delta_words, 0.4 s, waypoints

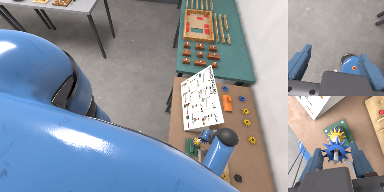R 348 752 107, 6 99 11, 88 0 -47, 56. L -365 690 334, 8 91 41, 98 0 -19, 94. Base. Camera 1748, 0 89 45, 100 0 0

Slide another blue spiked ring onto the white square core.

R down 5 close 6 B500500500
